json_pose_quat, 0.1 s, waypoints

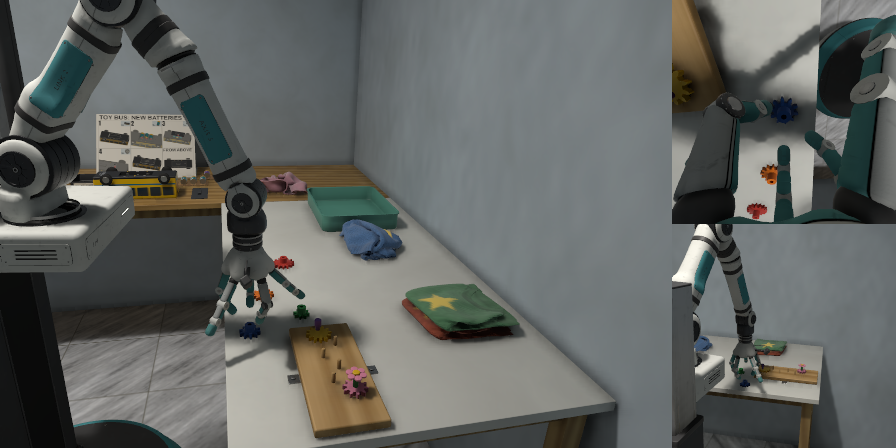R 461 -53 57, 0 0 -100, -62 79 0, 56, tips 0 -36 147, 113 -37 129, 21 29 147, -21 29 146, -112 -36 130. Camera 536 -949 589, 11 93 -35, 99 -10 4
{"arm": {"position": [0.461, -0.053, 0.057], "rotation": [0.000, -0.326, 0.945, 0.002], "gripper": 0.056, "thumb": [0.000, -0.036, 0.147], "index": [0.113, -0.037, 0.129], "middle": [0.021, 0.029, 0.147], "ring": [-0.021, 0.029, 0.146], "little": [-0.112, -0.036, 0.130]}}

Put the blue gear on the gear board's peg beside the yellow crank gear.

{"arm": {"position": [0.461, -0.053, 0.047], "rotation": [-0.001, -0.332, 0.943, 0.000], "gripper": 0.047, "thumb": [0.000, -0.030, 0.147], "index": [0.114, -0.037, 0.128], "middle": [0.018, 0.025, 0.147], "ring": [-0.018, 0.026, 0.146], "little": [-0.113, -0.036, 0.129]}}
